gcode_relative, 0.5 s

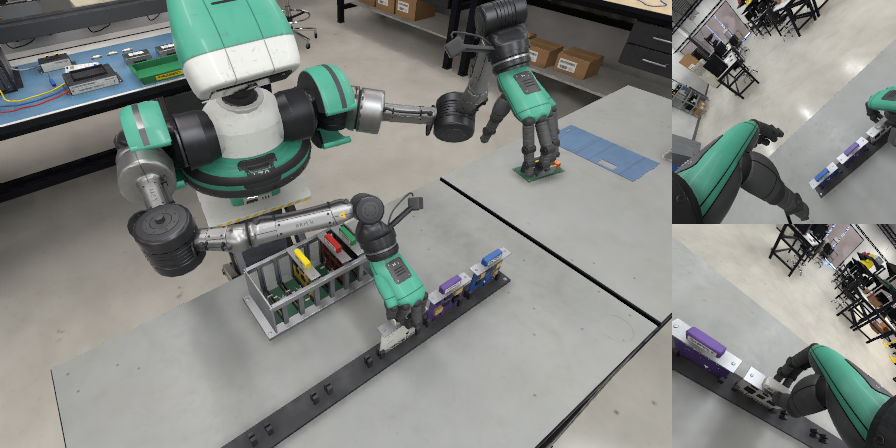R 546 128 120, -1 0 -100, 99 16 -1, 9, tips 15 33 125, 25 57 126, 6 58 125, -10 42 57, -22 42 52. L 480 361 366, 0 0 -100, -100 0 0, 96, tips 15 12 123, 21 -106 124, 4 -106 125, -13 -107 122, -28 -104 102. Camera 911 -172 773, -67 31 -68, 43 90 -2

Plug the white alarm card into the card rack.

T1 G91 G1 X-0.5 Y-0.2 Z16.2 A0.0 B0.0 C0.0 S0.0
T1 M100 (ring) 0.1 1.1 -1.1
